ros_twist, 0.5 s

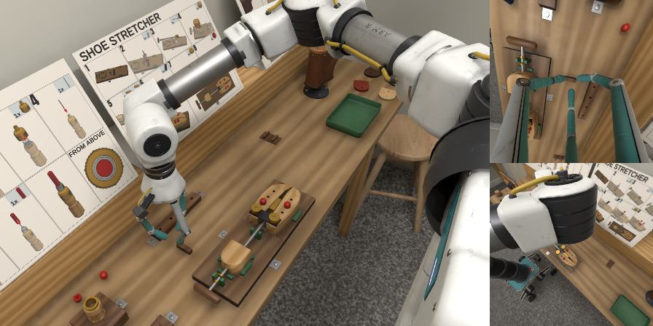R 516 -132 84, -1 -1 -100, 93 -36 0, 28, tips 0 -20 199, 18 10 199, -18 10 199. Base. Camera 105 273 835, 36 -63 -69, -87 -50 0

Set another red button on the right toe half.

twist: {linear: {x: 0.150, y: 0.189, z: -0.033}, angular: {x: 0.00, y: 0.00, z: 0.17}}
gripper: {position: 0.028}
thumb: {thumb_x: 0.000, thumb_y: 0.000, thumb_z: 0.000}
index: {index_x: 0.000, index_y: 0.000, index_z: 0.000}
middle: {middle_x: 0.000, middle_y: 0.000, middle_z: 0.000}
cmd_vel: {linear: {x: 0.000, y: 0.000}, angular: {z: 0.000}}
